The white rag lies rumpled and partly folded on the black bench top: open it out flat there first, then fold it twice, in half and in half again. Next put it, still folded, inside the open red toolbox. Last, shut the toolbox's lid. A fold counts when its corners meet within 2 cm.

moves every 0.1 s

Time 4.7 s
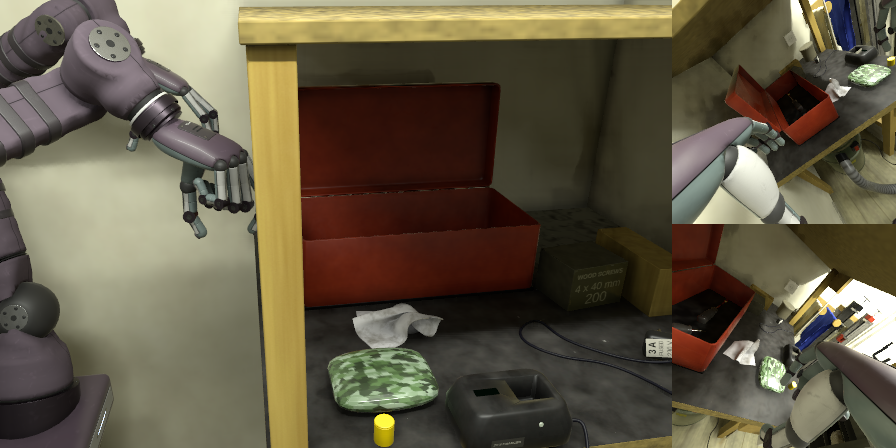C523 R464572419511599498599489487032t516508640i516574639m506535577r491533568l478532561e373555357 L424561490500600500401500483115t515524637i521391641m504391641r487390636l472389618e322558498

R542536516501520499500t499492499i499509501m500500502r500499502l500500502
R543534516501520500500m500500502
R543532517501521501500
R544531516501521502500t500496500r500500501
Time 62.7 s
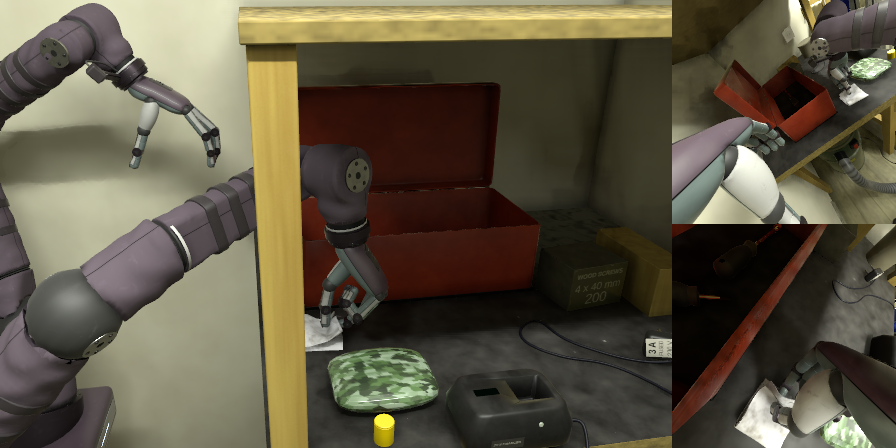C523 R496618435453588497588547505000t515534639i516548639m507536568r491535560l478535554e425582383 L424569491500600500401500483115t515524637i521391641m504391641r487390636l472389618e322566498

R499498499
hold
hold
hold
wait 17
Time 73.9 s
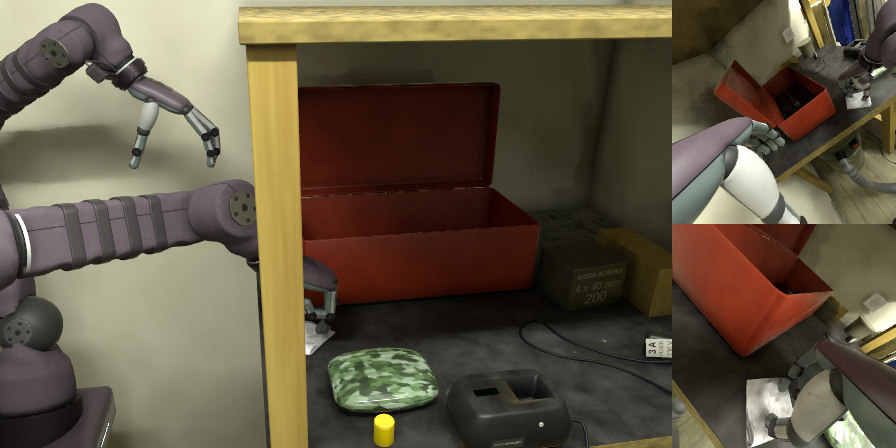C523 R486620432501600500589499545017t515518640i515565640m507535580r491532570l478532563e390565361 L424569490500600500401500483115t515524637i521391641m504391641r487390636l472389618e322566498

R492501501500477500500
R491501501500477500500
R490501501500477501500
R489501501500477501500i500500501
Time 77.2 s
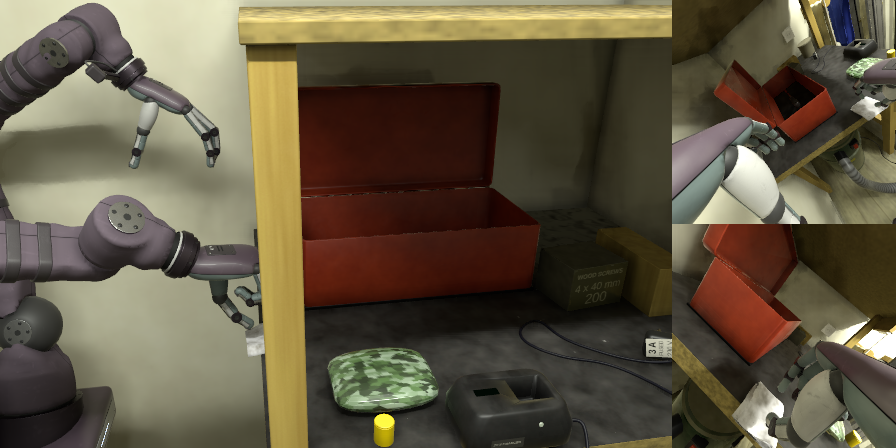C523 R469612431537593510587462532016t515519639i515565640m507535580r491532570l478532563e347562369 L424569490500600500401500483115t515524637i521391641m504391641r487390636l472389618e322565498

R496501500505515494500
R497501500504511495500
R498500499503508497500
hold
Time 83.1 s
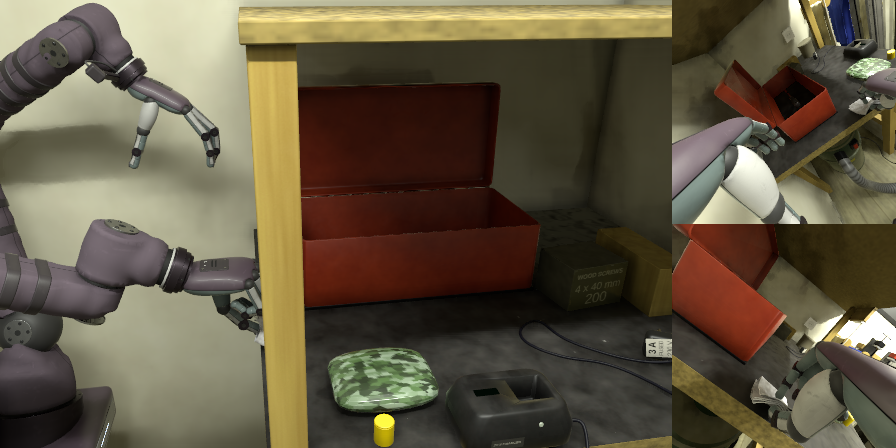C523 R470616432544589509587455518000t515530639i516550639m507535578r491532569l478532562e346562370 L424569490500600500401500483115t515524637i521391641m504391641r487390636l472389618e322566498

Rt500503501
Rt500502501i500498502r500500501l500500501
Rt500505500i500495500
Rt500505500i500494500
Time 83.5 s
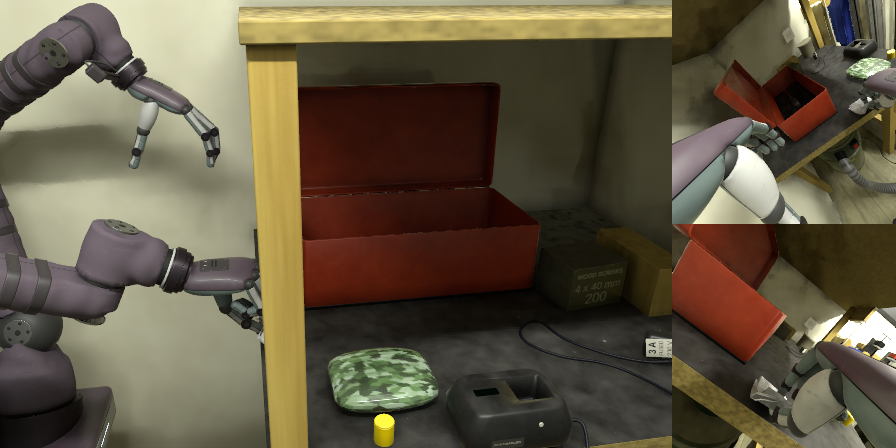C523 R470616432544589509587455518000t515532640i515549641m507535580r491532570l478532563e346562370 L424569490500600500401500483115t515524637i521391641m504391641r487390636l472389618e322566498

Rt500506499i501493499
Rt500507499i501492499
Rt500506498i501494497m500500499
Rt501511497i502490495m500500497r500500497l500500497
Rt501512497i502489495m500500496r500500496
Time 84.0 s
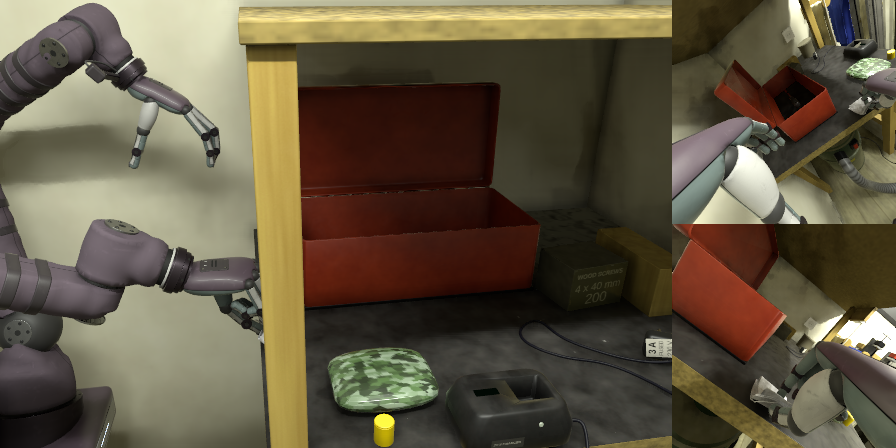C523 R470616432544589509587455518000t515531640i515548642m507535579r491532570l478532562e346562370 L424569490500600500401500483115t515524637i521391641m504391641r487390636l472389618e322566498

Rm500500496l500500497
Rm500500496r500500496l500501497
R500496500m500500496l500501497 L500497499
R500491500m500500496r500501496l500501497e500492500 L500492499e500492500
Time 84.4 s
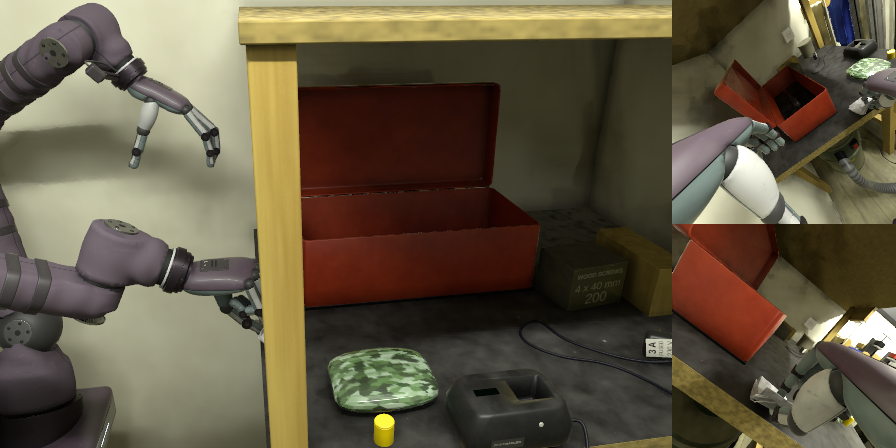C523 R470616432544589509587455518000t515532641i515548642m507535575r491532565l478532559e346562370 L424569490500600500401500483115t515524637i521391641m504391641r487390636l472389618e322566498

R500485500m500500496r500501497l500501497e500485500 L500485500e499485500
R499479499m500500496r500501497l500501497e500478501 L499478500e499478500
R499474499r500501498e499476499 L499474500e501476500
R499470499m500501497r500502498l500501498e499476499 L499470499e503474500
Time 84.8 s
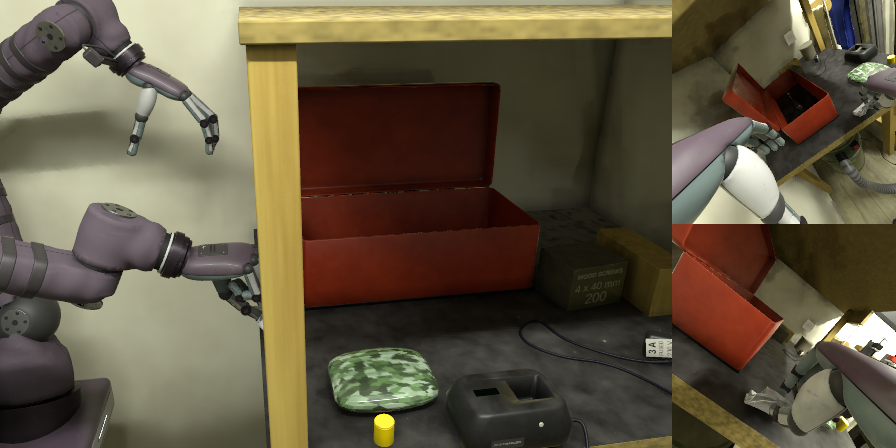C523 R470609432544589509587455518000t515532641i515548642m507535570r491534561l478534554e346555370 L424562491500600500401500483115t515524637i521391641m504391641r487390636l472389618e323559498

R500470500e500476499 L500470499e503475500
R500473500e500476499 L500472500e502475500
R500476500e500476500 L500476500e500476500
R500476500e500476500 L500477500e500476500
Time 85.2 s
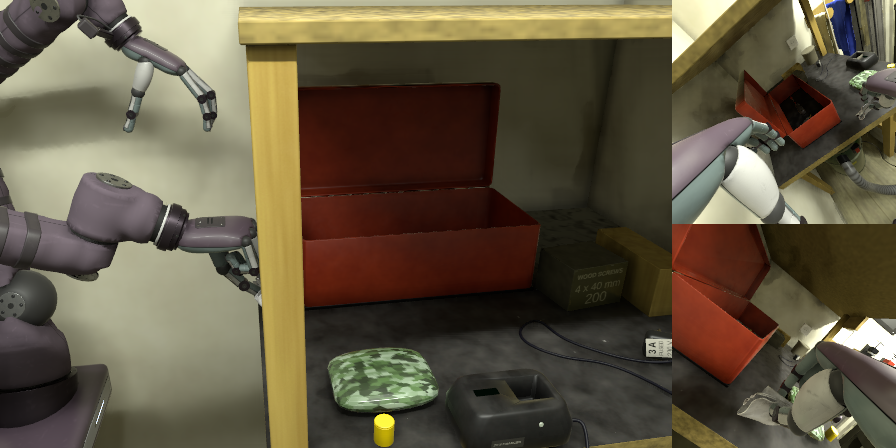C523 R470599432544589509587455518000t515532641i515548642m507536568r491535560l478534553e346546370 L424551491500600500401500483115t515524637i521391641m504391641r487390636l472389618e323550498

R499477499e500476500 L500477499e499476500
R499475500e500475500 L499476499e500476500
R499475499e500475500 L499475499e500475500
R500474500e500475500 L499474500e500475500
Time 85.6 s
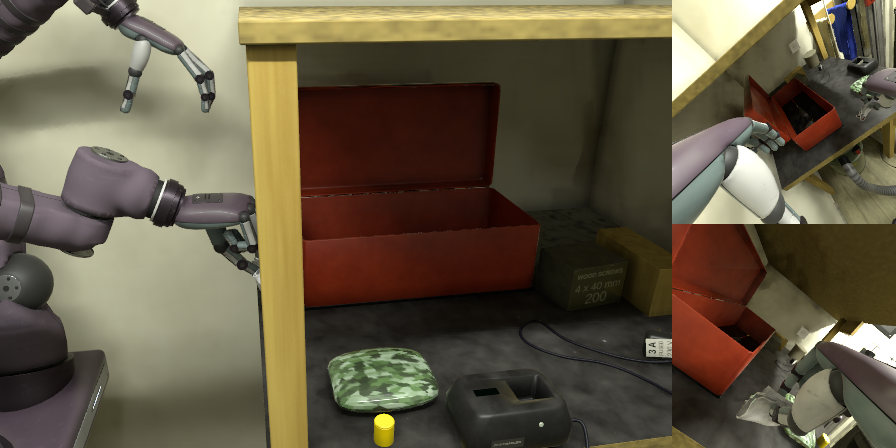C523 R470590432544589509587455518000t515532641i515548642m507536568r491535560l478534553e346537370 L424543490500600500401500483115t515524637i521391641m504391641r487390636l472389618e323541498

R500476499e500475500 L500475500e500475500
R500474500e500475500 L500475500e501475500
R500475499e500475500 L500475499e500475500
R500474500e500475500 L500474499e500475500
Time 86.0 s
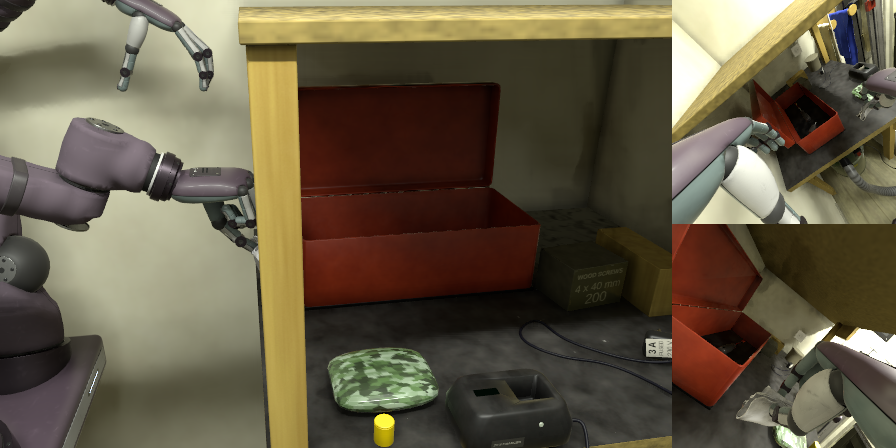C523 R470581432544589509587455518000t515532641i515548642m507536568r491535560l478534553e346528370 L424534491500600500401500483115t515524637i521391641m504391641r487390636l472389618e323532498

R499475500e500475500 L500475499e500475500
R499476500e500475500 L500476500e499475500
R499475499e500475500 L499476500e499475500
R500477499e500475501 L499477499e498476500
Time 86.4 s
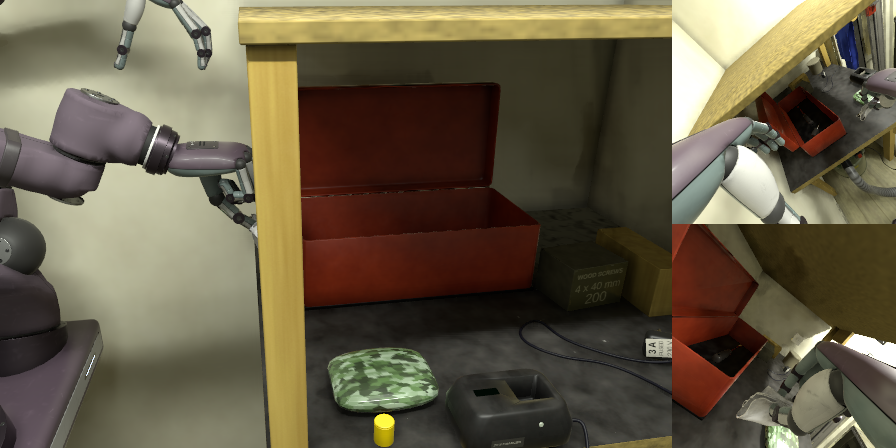C523 R470572432544589509587455518000t515532641i515548642m507536568r491535560l478534553e346519370 L424525491500600500401500483115t515524637i521391641m504391641r487390636l472389618e323523498

R500481499e500475502 L499481499e496477500
R500488500e500482502 L500487499e497484500
hold
hold
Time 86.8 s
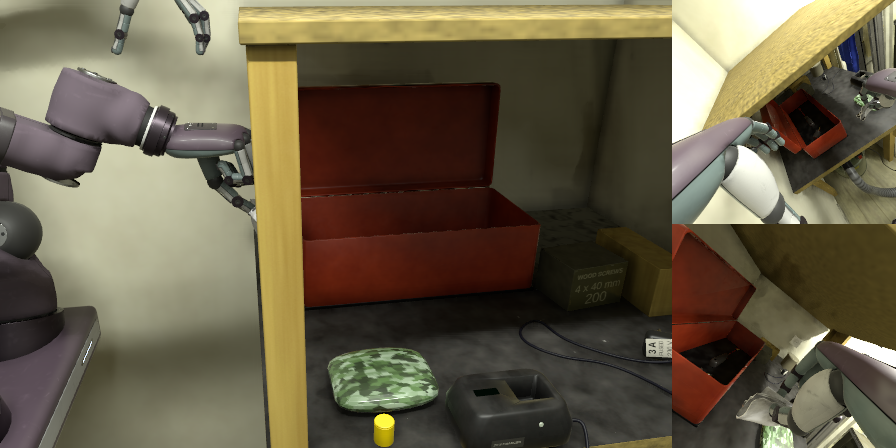C523 R470567432544589509587455518000t515532641i515548642m507536568r491535560l478534553e346512370 L424520490500600500401500483115t515524637i521391641m504391641r487390636l472389618e322516498

R500499499
hold
hold
hold
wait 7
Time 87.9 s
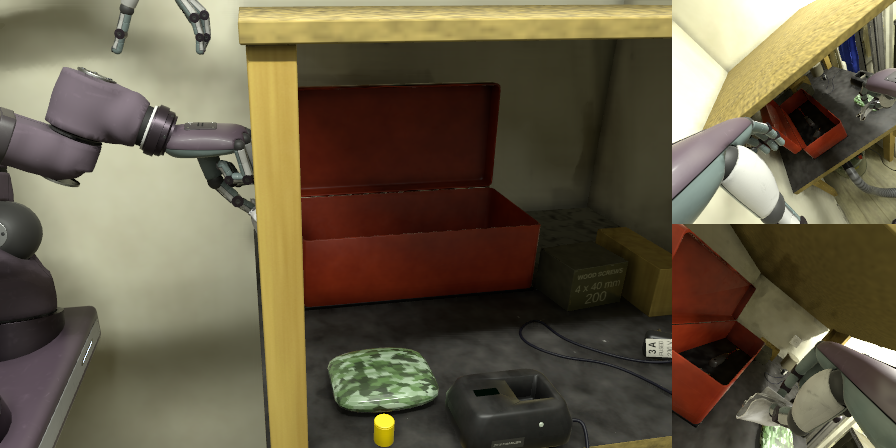C523 R470567432544589509587455518000t515532641i515548642m507536568r491535560l478534553e346512370 L424519490500600500401500483115t515524637i521391641m504391641r487390636l472389618e322516498

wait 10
L499500500
hold
hold
hold
hold
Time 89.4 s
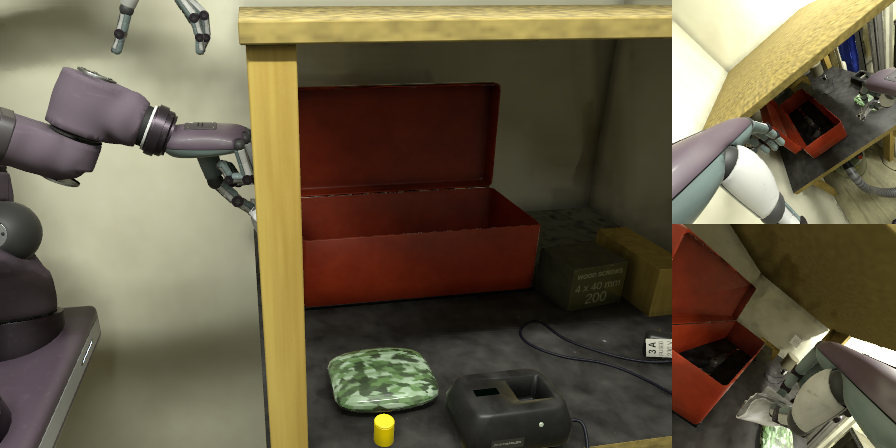C523 R470567432544589509587455518000t515532641i515548642m507536568r491535560l478534553e346512370 L424520491500600500401500483115t515524637i521391641m504391641r487390636l472389618e322516498

hold
hold
hold
hold
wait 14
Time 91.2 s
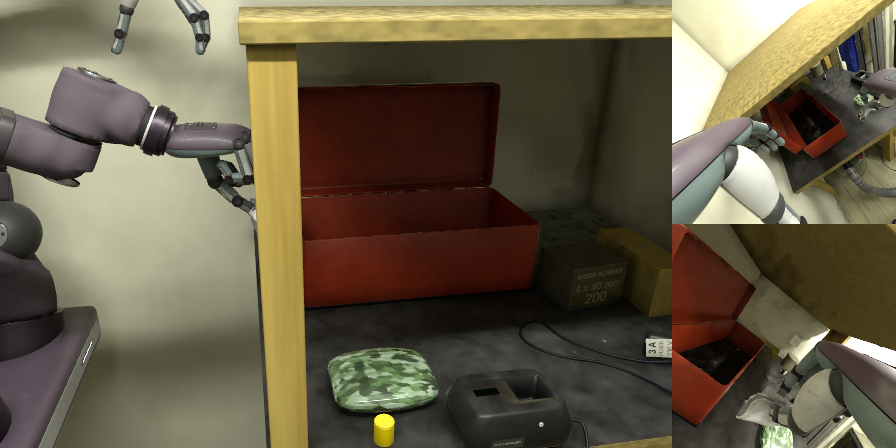C523 R470567432544589509587455518000t515532641i515548642m507536568r491535560l478534553e346512370 L424520491500600500401500483115t515524637i521391641m504391641r487390636l472389618e322516498

hold
hold
hold
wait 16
R504500504
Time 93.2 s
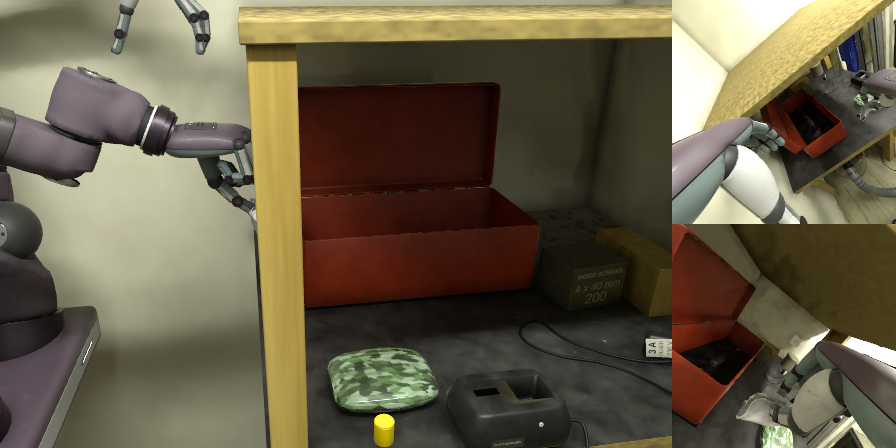C523 R470567432544589509587455518000t515532641i515548642m507536568r491535560l478534553e346512370 L424520491500600500401500483115t515524637i521391641m504391641r487390636l472389618e322516498

R509500510499501500500
R517501518498501501500
R522502524498501501500
R523501524498501501500
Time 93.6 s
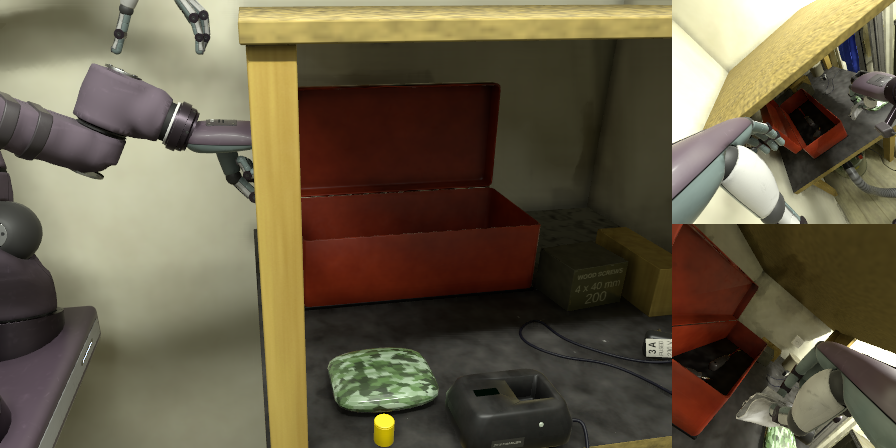C523 R475568438544590507588456518000t515532641i515548642m507536568r491535560l478534553e359511367 L423520491500600500401500483115t515524637i521391641m504391641r487390636l472389618e322516498

R519499519e589516454
R515497515500501500500
R513499515
R513501515499501500500
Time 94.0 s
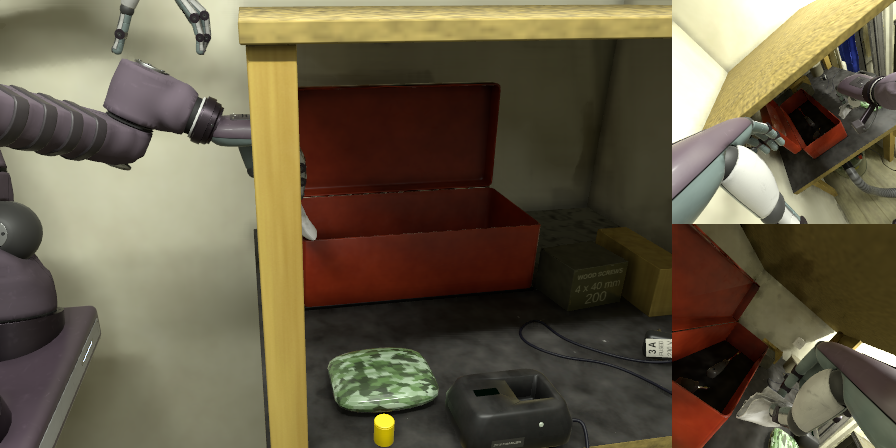C523 R482568444543590506589457517000t515532641i515548642m507536568r491535560l478534553e389518353 L424520490500600500401500484115t515524637i521391641m504391641r487390636l472389618e322516498

R513501516 L499499500
R518502522498502500500
R525503533497502501500
R531506542496502502500
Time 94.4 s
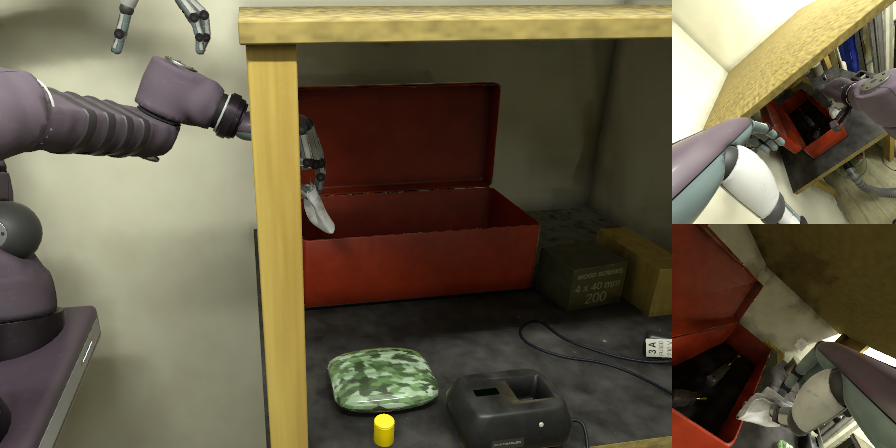C523 R490568454542591502589458517000t515532641i515548642m507536568r491535560l478534553e408525356 L424519490500600500401500483115t515524637i521391641m504391641r487390636l472389618e322516498

R531508546496503502500e558529546
R528510544496503502500e547528549
R524513540496502503500
R518519531495502506500
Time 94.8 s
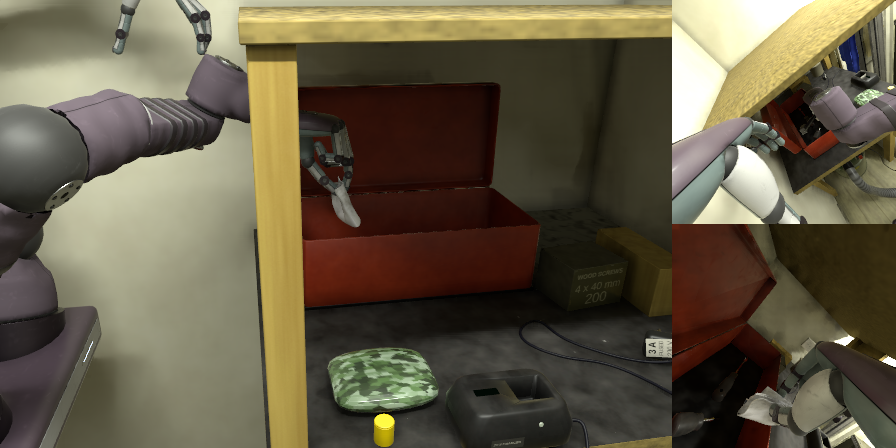C523 R500573469538593495592464516000t515532641i515548642m507536568r491535560l478534553e426535374 L424520491500600500401500483115t515524637i521391641m504391641r487390636l472389618e322516498

R513526522495502508500
R507530512496501510500
R502531505496501511500
R499526500497500510500
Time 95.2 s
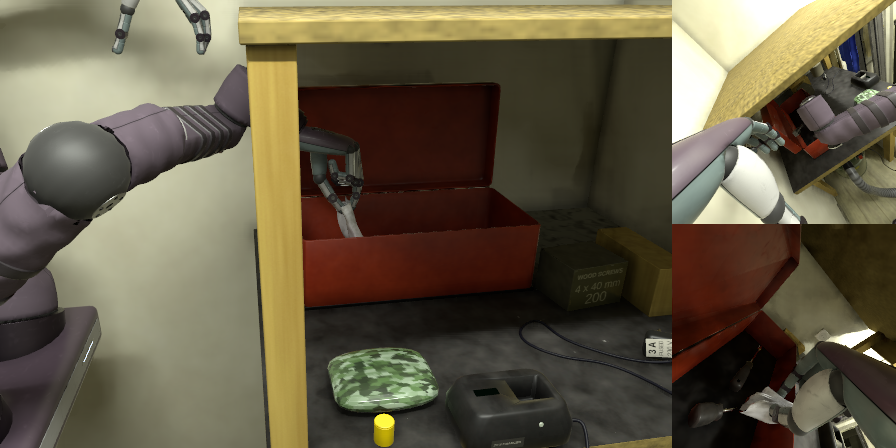C523 R502583474527596490596475516000t515532641i515548642m507536568r491535560l478534553e432541384 L424520491500600500401500483115t515524637i521391641m504391641r487390636l472389618e322516498

R498520499498500508500e508510505
R498512498
hold
hold
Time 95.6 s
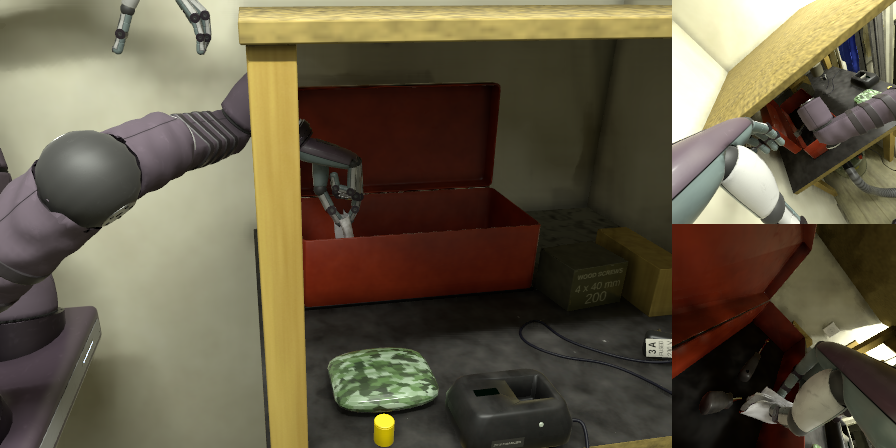C523 R502589474520597488597482516000t515531641i515548642m507536568r491535560l478534553e434544385 L424520491500600500401500483115t515524637i521391641m504391641r487390636l472389618e322516498

R499498499500500500500
hold
hold
hold
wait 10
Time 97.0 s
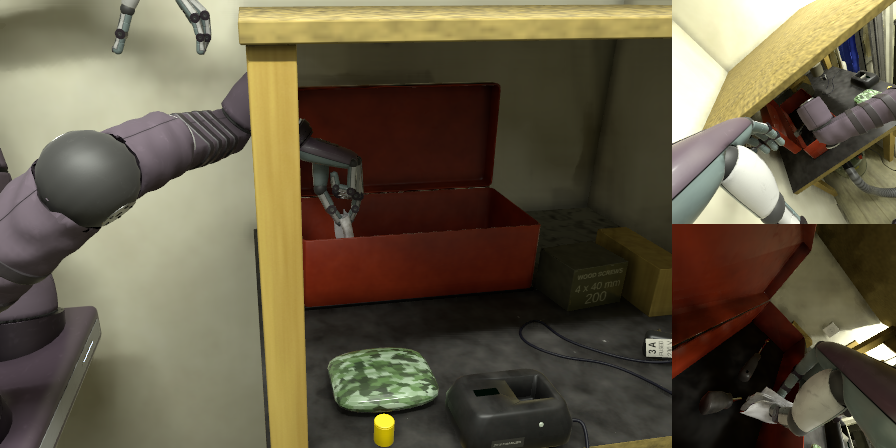C523 R502589474520597488597482516000t515531641i515548642m507536568r491535560l478534553e434543385 L424520491500600500401500483115t515524637i521391641m504391641r487390636l472389618e322516498

hold
hold
hold
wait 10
R498502499499500502500
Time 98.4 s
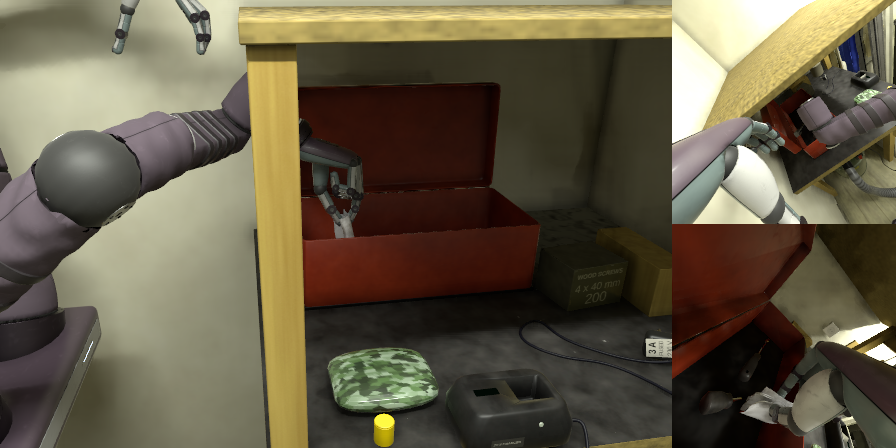C523 R502589473520597488597482516000t515531641i515548642m507536568r491535560l478534553e434543385 L424520491500600500401500483115t515524637i521391641m504391641r487390636l472389618e322516498

R496505498499500505500
R494510498498500509500
R491514497497500512500
R490519496496500515500
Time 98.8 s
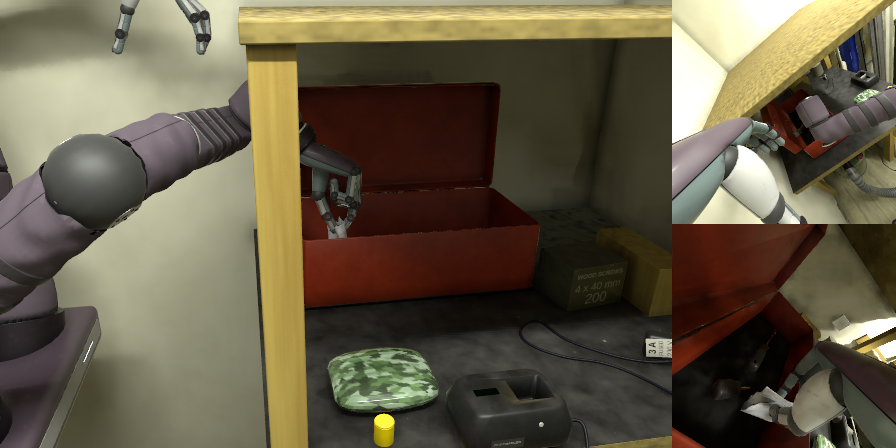C523 R499593473508598485598494517000t515531641i515548642m507536568r491535560l478534553e435545387 L424519491500600500401500483115t515524637i521391641m504391641r487390636l472389618e322516498

R489521496496500517500
R490522496496500517500
R491522497497500517500e510516510
R495521497497500514500e510517510
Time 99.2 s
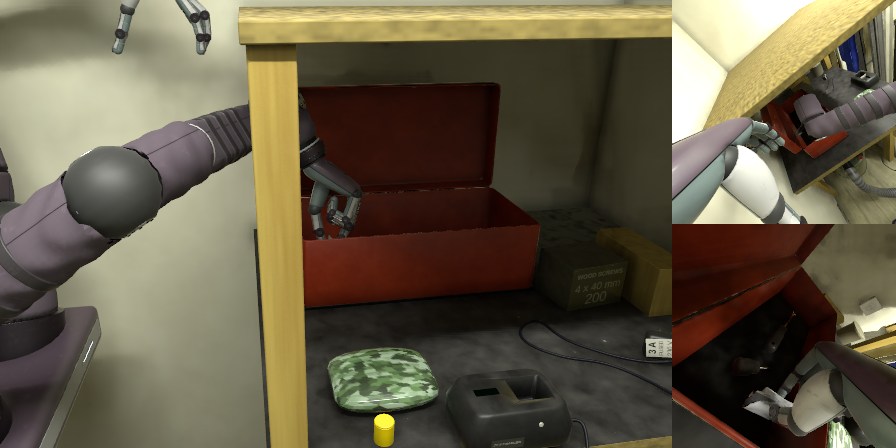C523 R495601471487597480597516516000t515531641i515548642m507536568r491535560l478534553e438549390 L424519491500600500401500483115t515524637i521391641m504391641r487390636l472389618e322516498

R499521498498500512500
R502520499498500510500
R505518500499500509500
R507517500499500507500
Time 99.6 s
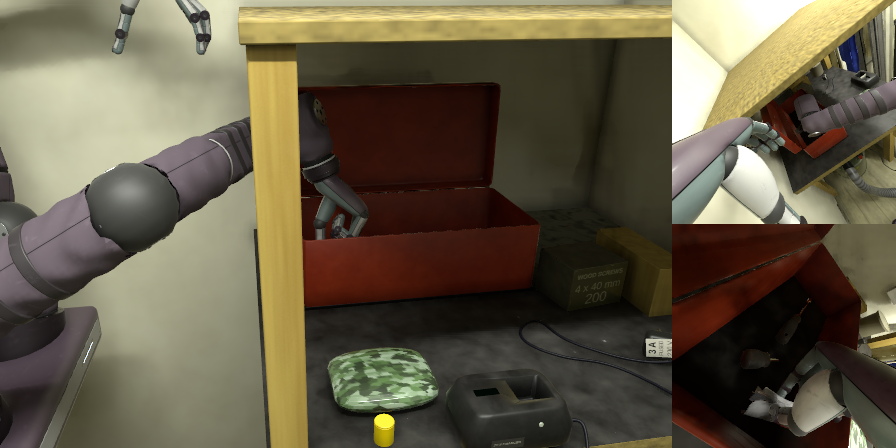C523 R495609471475594478594529516000t515531641i515548642m507536568r491535560l478534553e441555394 L424519491500600500401500483115t515524637i521391641m504391641r487390636l472389618e322517498

R509516501499500506500
R510514501499500506500
R511513501499500505500
R511512500500500504500
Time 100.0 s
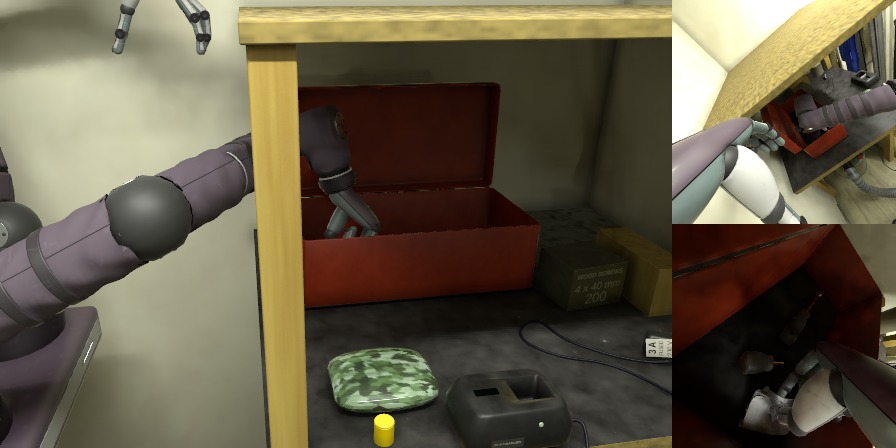C523 R499614472468592476592536515000t515531641i515548642m507536568r491535560l478534553e443560399 L424520491500600500401500483115t515524637i521391641m504391641r487390636l472389618e322517498

R509510501500500503500
R507507500500500503500
R504504500
R502502499
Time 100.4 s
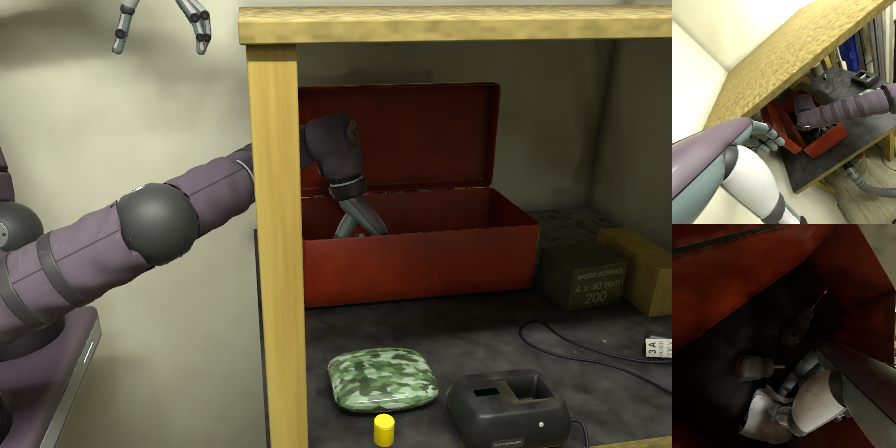C523 R501617472465591476591539515000t515531641i515548642m507536568r491535560l478534553e443563403 L424520491500600500401500483115t515524637i521391641m504391641r487390636l472389618e322517498

hold
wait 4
R498498499
hold
hold
